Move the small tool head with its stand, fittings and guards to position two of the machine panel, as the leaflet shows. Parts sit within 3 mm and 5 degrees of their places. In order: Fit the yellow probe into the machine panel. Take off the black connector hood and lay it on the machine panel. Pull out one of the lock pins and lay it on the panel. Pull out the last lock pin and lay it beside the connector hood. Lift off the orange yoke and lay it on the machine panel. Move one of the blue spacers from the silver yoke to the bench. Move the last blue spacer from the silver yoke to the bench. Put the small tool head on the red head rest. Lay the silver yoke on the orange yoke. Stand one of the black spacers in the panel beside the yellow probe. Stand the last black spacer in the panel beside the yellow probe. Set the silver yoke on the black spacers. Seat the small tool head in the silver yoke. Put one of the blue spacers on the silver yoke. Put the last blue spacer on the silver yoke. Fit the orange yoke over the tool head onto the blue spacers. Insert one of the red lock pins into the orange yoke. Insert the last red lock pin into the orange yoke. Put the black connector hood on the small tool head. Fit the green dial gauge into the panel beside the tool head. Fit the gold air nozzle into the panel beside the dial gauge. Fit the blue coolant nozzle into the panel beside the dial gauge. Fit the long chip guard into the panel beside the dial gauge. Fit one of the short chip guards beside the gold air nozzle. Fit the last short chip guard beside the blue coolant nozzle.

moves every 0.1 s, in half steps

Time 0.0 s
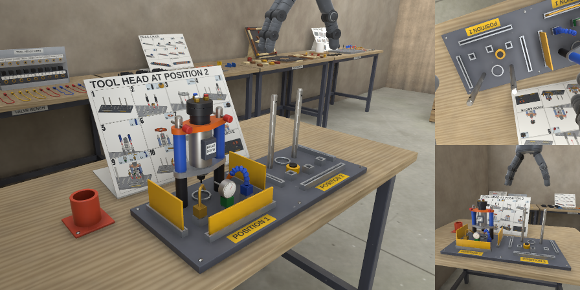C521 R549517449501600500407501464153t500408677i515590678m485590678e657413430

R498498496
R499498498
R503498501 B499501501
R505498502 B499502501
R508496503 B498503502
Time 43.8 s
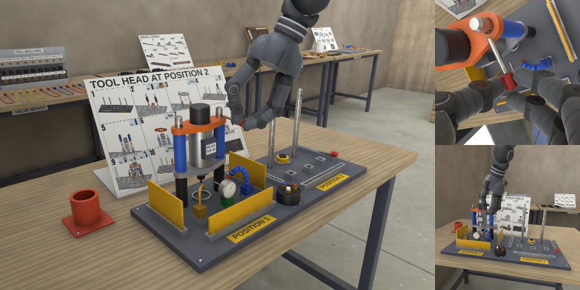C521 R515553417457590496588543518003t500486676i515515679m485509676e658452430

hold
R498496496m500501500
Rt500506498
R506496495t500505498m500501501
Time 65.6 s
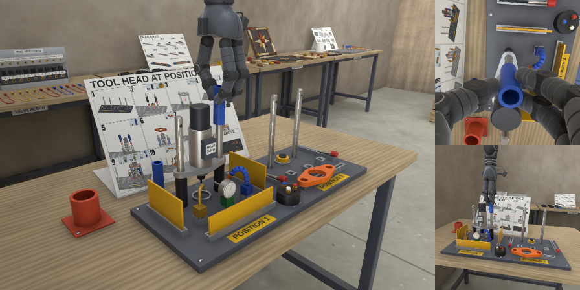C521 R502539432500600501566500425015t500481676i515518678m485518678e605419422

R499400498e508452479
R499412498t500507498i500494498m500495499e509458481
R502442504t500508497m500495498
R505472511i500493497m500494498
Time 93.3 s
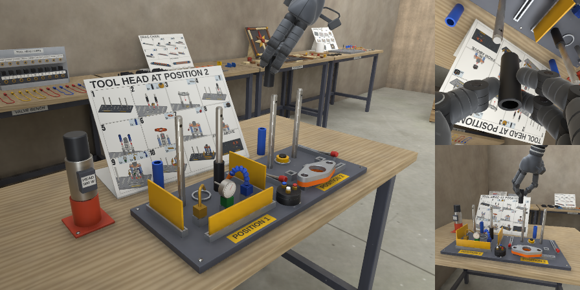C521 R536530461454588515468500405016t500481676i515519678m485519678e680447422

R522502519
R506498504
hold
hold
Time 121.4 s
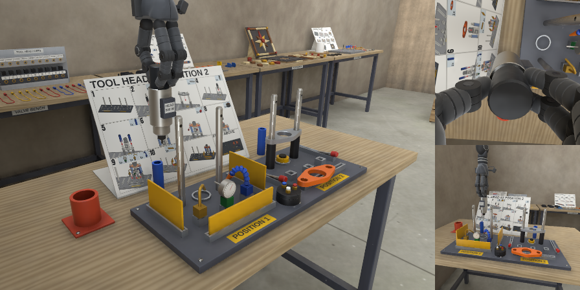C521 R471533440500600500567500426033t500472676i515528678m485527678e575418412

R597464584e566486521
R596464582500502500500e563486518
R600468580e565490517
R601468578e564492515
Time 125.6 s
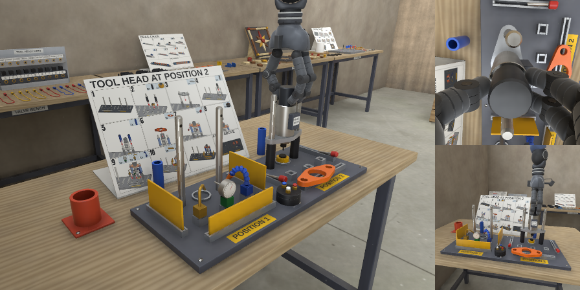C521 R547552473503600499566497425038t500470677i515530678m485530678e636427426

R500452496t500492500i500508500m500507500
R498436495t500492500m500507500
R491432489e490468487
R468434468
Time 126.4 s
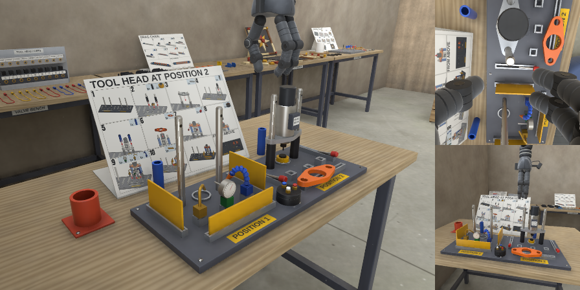C521 R531531460503600499566497425054t500461677i515538678m485538679e627416422

R376500435501498502500e401506499
R374518445e393520500
R373528456501500502500e389528497
R375542462502500504500e388538495
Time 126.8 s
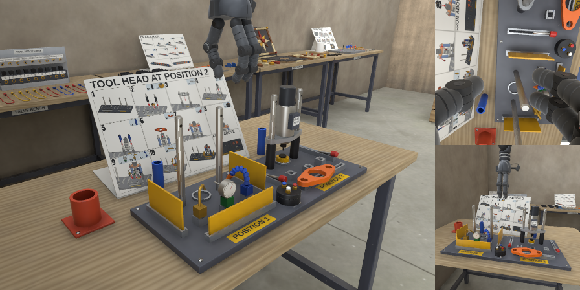C521 R505535449503600500566498425054t500461677i515538678m485538679e605417421

R378552463e387546494
R385562464e391554492
R391568463e397560490
R403584460e403568489
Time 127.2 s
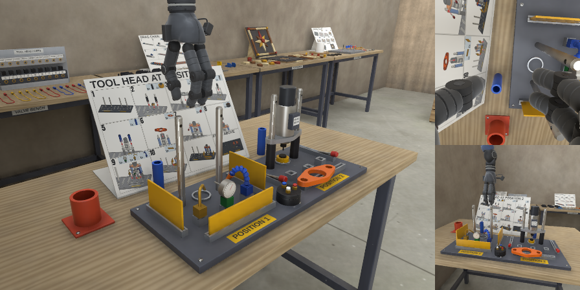C521 R480548442502600500566498425054t500461677i515538678m485538679e581427418

R416594459
R439600466
R457602473
R478586486
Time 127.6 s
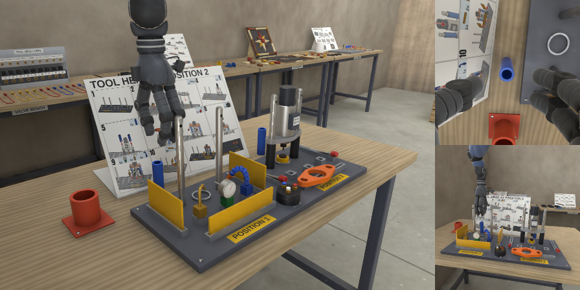C521 R466568435502600500566498425054t500461677i515538678m485538679e566441416

R492560493
R502528499
hold
hold
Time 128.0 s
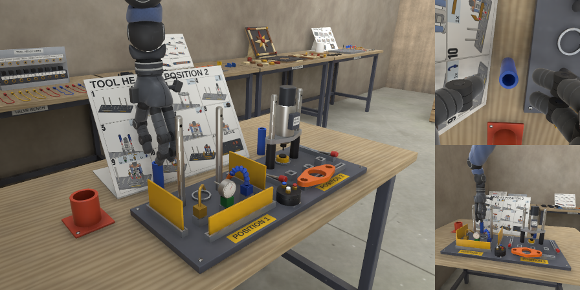C521 R465577434502600500566499425054t500461677i515538678m485538679e564447417

hold
R499500498t500505500i500495500m500495500
R499504498t500506500i500494500m500494500
R499520498t500506500i500494500m500494500
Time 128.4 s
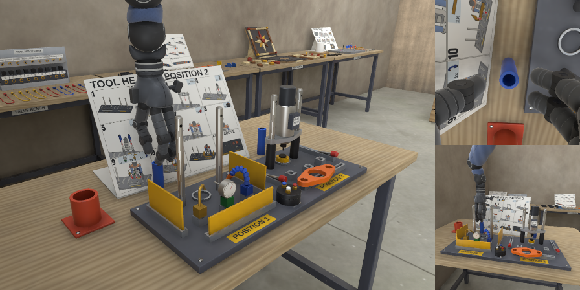C521 R465577434501600500566499425048t500465677i515534678m485534678e564447417

R499538498501500502500t500506500i500494500m500494500
R498550496t500503499i500498499m500497499e489532500
R501546497t500509497i500493498m500493498e487532499
R498526496t500503499i500497499m500497499
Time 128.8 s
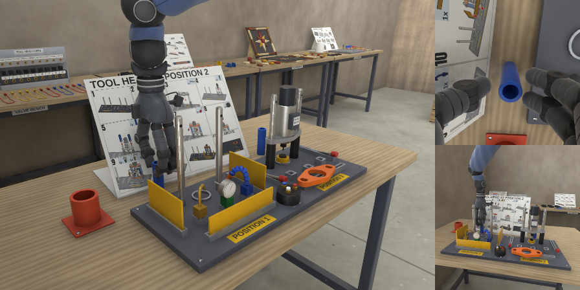C521 R465587434501600500566500425035t500471676i515529678m485528678e563453417

R501508497t500507499i500495499m500495499
Rt500497502i500502501m500502501
Ri500501501m500501501
Rt500496501m500502501
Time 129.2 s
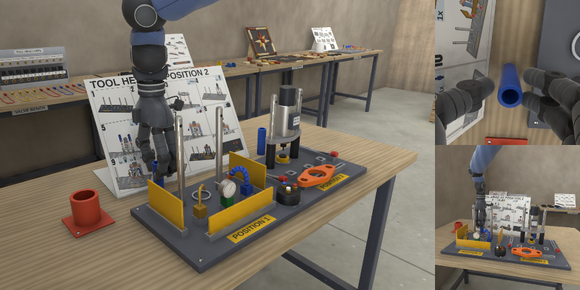C521 R465588434501600500566500425032t500472677i515527678m485527678e563454418

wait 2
R499498498
hold
R501498497
R501498497
hold
Rt500508500i500492500m500492500
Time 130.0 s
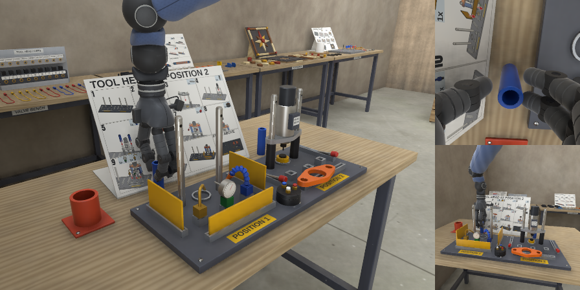C521 R465588434501600500566500425034t500471677i515527678m485527678e563454418

R498500496t500512500i500488500m500488500
Rt500501500i500499500m500499500
Rt500504499i500496499m500496499
Rt500501500i500499500m500499500
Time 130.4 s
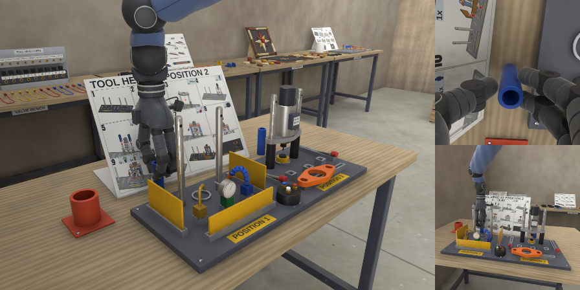C521 R465589434501600500566500425021t500477677i515521678m485521678e563454418

Rt500506499i500495499m500495499
Rt500507498i500494499m500494499
Rt500509497i500493498m500493498
hold
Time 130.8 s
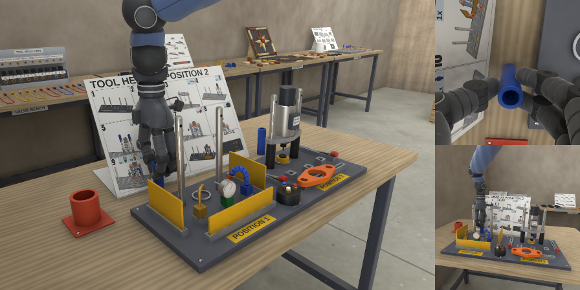C521 R465589434501600500566500425015t500481676i515518678m485518678e563454418

R501484497i500493498
R501460497
R510428502
R521400508
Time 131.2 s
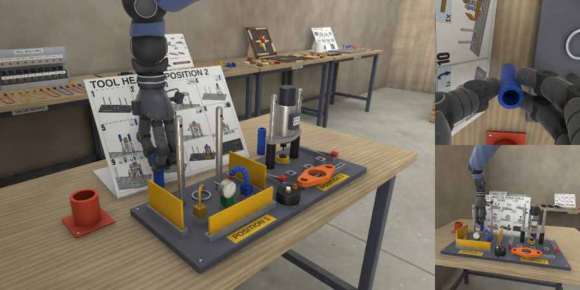C521 R466582435501600501566500425015t500481676i515518678m485518678e565449418

R539386513
R558382522e560426506
R571390527e569428506
R580394532
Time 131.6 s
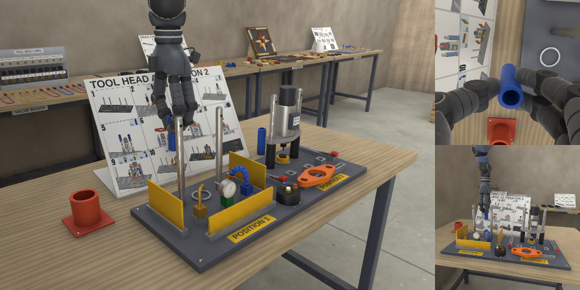C521 R477558439500600501566501425015t500481676i515518678m485518678e579433420

R588402535
R595410536
R602420537
R608428541e596458503
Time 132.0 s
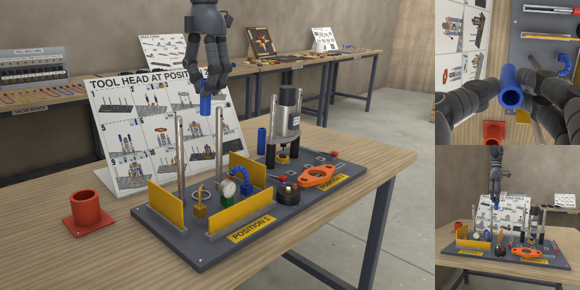C521 R497539447500600501566501425015t500481676i515518678m485518678e600421421

R614442543e597466500
R620452547e599474501
R619464545501500497500e597486502
R611474542e588492500
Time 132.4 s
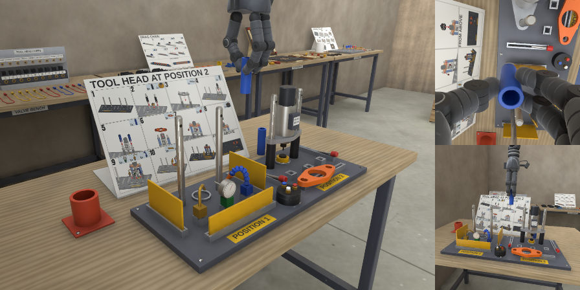C521 R521530457500600501566501425015t500481676i515518678m485518678e622415421

R593484535e572500498
R569490526e550502499
R540494515e527504501
R515494504e507502501
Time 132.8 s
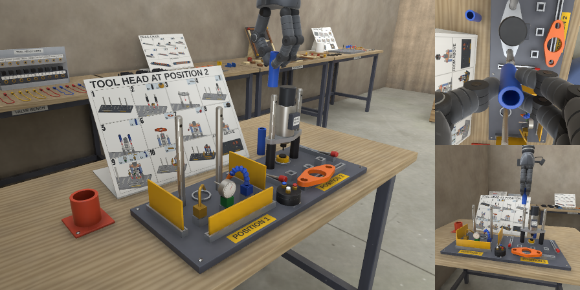C521 R537528464500600501566501425015t500481676i515518678m485518678e635414421

R502496499500500500500
hold
hold
R499512498498500496500
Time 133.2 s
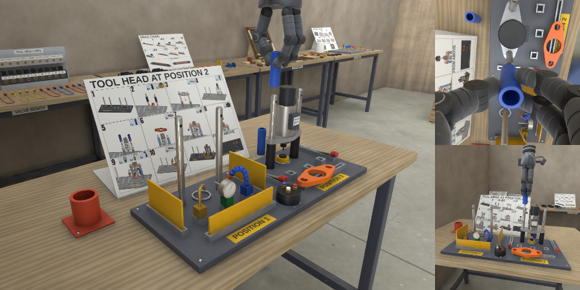C521 R537528464500600501566500425015t500481676i515518678m485518678e635414421

R499528498498500495500
R498532496
R499526498
R501528497
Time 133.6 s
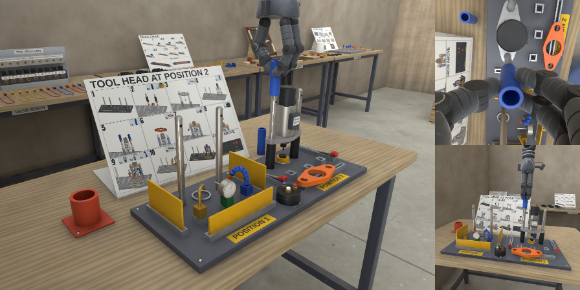C521 R537534464503600500566498425015t500481676i515518678m485518678e632417422

R500540496
R500564496e492538517
R499584498e489548520
R498594496e488554521
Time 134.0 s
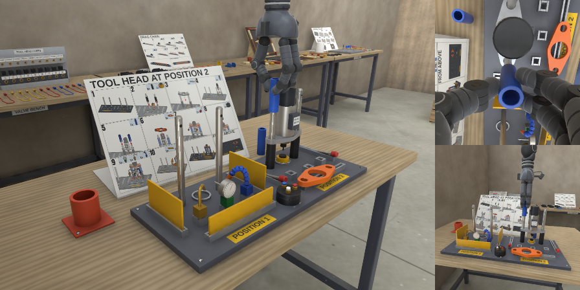C521 R537547464503600499566498425015t500481676i515518678m485518678e631424425

R498588496e489554520
R500568496e494546516
R501542497e496532511
R500518496
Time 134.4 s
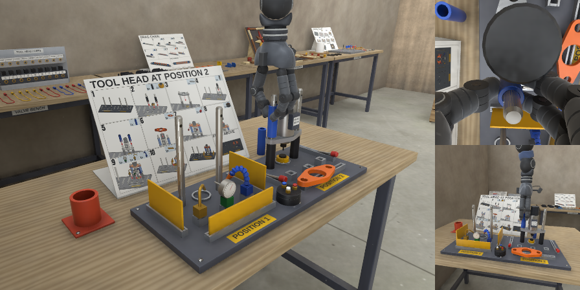C521 R537562464503600499566498425014t500481676i515518678m485518678e629432428

R500504496
hold
R499498498
Rt500506498i500495498m500495499
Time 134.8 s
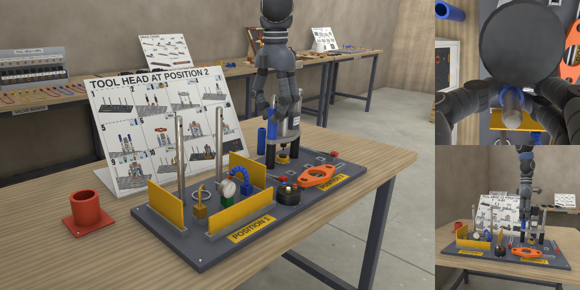C521 R537563464502600500566498425014t500481676i515518678m485518678e629432428

Rt500502499i500498499m500498499
Rt500499500i500501500m500501500
R500496496t500498500i500502500m500502500
R499490498t500497500i500503500m500504500
R499472498t500496500i500504500m500505500
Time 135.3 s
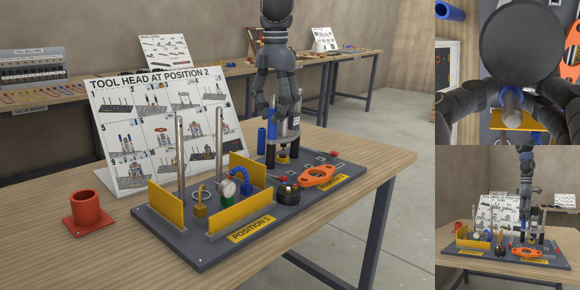C521 R537563464503600500566498425019t500479676i515520678m485520678e630432428

R498452496t500493500i500507500m500507500
R500436496t500494500
R498430496
R498426496t500498500e501466487
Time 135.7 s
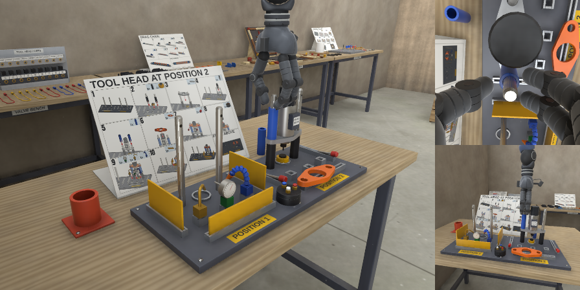C521 R537551464502600500566498425032t500472676i515527678m485527678e632427426

R497422497m500501500e498462486
R495416502e495462485
R490414511500500500500e489464485
R484438529e474478490
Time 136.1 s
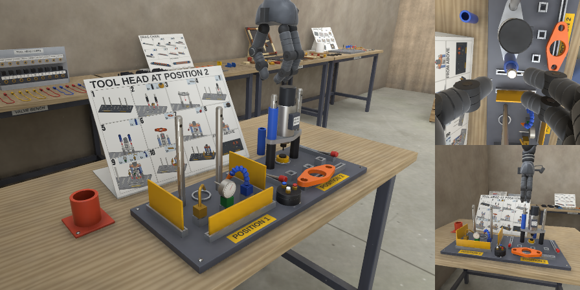C521 R536535465502600500566499425034t500471676i515527678m485527678e632418423

R479470551500500500500e456498500
R474512580e439524510
R475544597e431546518
R483572600503500501500e434564523
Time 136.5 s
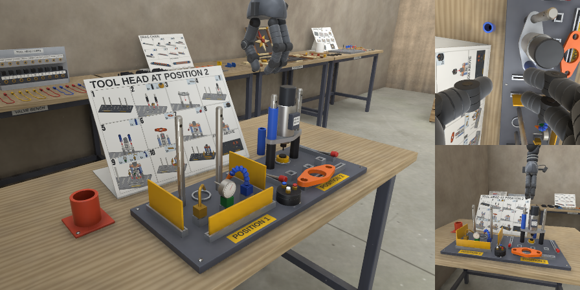C521 R531535481502600499566498425034t500471676i515527678m485528678e620420424

R496588589e447572524
R511604569e463580525
R520614548
R520618526e502602530
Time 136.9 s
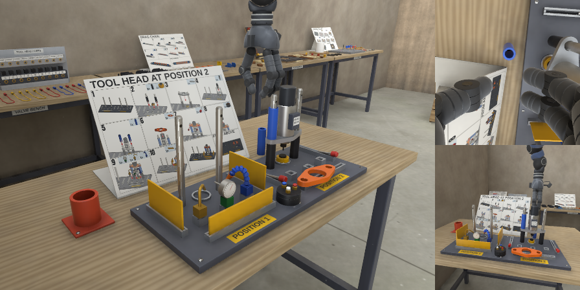C521 R533557496502600499566498425034t500471676i515527678m485528678e612435428

R519610509e510596526
R513588499e511580519
R505558498e508566514
R503526497
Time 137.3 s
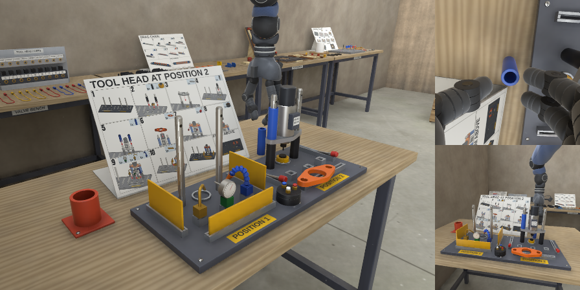C521 R535576498501600500566499425034t500471676i515527678m485528678e615450432

R502508495
hold
hold
R498520496
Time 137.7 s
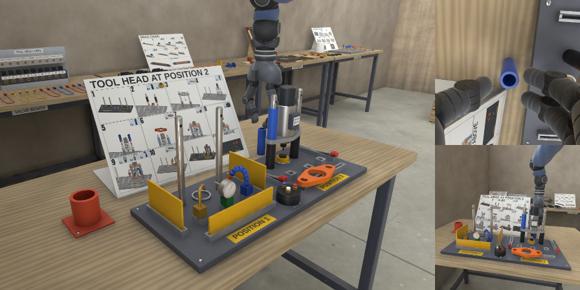C521 R535577498501600500566499425034t500471676i515527678m485528678e616452433

R498544496
R498556496
R499546498
R500526496
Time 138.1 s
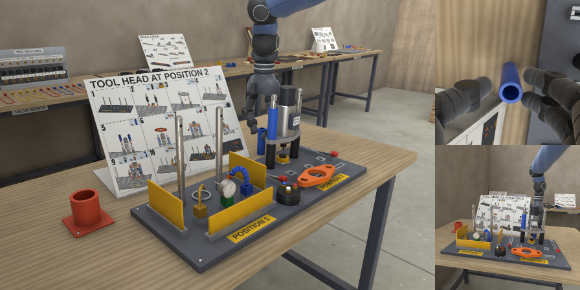C521 R535587498501600500566499425034t500471676i515527678m485528678e614458434

hold
hold
hold
hold
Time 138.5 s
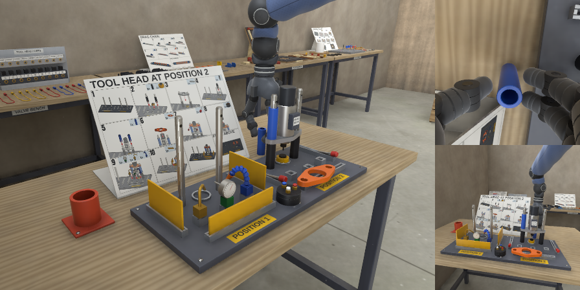C521 R535588498501600500566499425034t500471676i515527678m485528678e614459434

R499498498t500508500i500492500m500492500
R499500498t500512500i500488500m500488500
Rt500502500i500499500m500499500
Rt500504499i500496499m500496499
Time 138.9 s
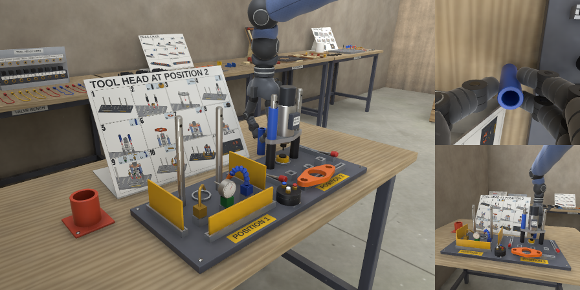C521 R535589498501600500566499425018t500479677i515520678m485520678e614459434

Rt500506498i500494498m500495498
Rt500510497i500491498m500491498
hold
hold
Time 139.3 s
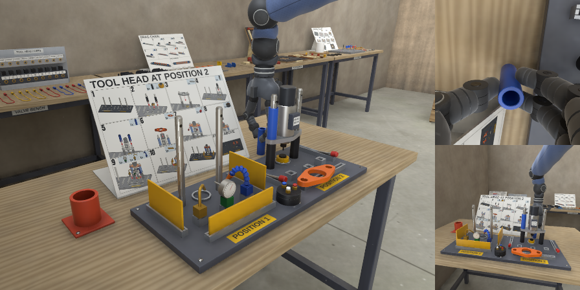C521 R535589498501600500566499425015t500481676i515518678m485518678e614459434

R500472496
R498442496
R498408501
R498388501
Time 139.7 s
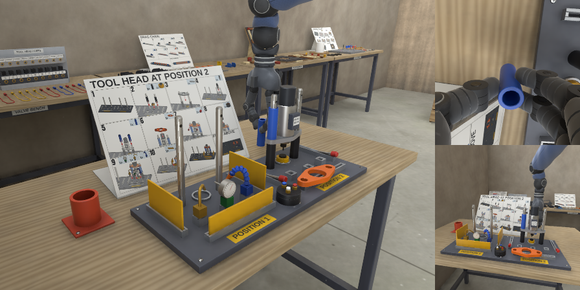C521 R535579498501600501566500425015t500481676i515518678m485518678e616454433

R500368504
R503364503e491432484
R514364496497500499500
R527366486497500497500
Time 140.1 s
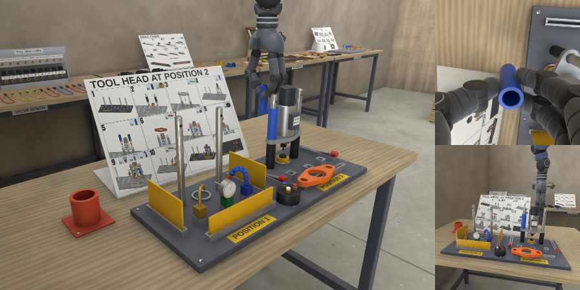C521 R536552499501600500566500425015t500481676i515518678m485518678e619438430

R545376469
R560392453e561434479
R572418441e572430474
R574446436e579448475
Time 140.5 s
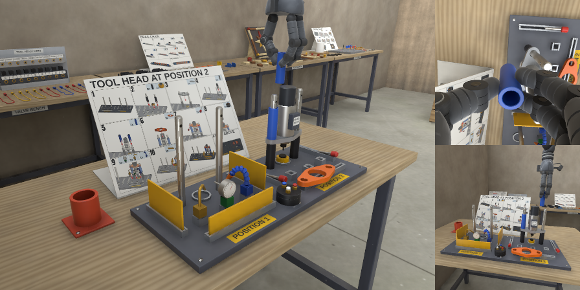C521 R546531492501600500566499425015t500481676i515518678m485518678e633423425

R562476443e569480487
R545496458e550500495
R522504477
hold
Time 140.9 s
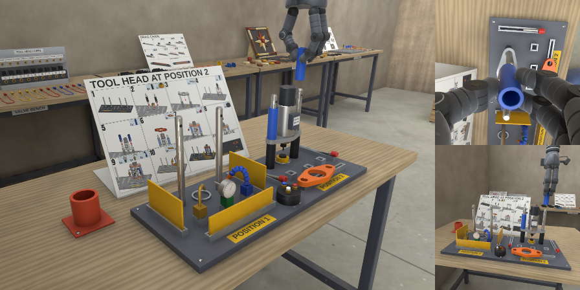C521 R557527482501600500566499425015t500481676i515518678m485518678e646419422

hold
hold
hold
hold
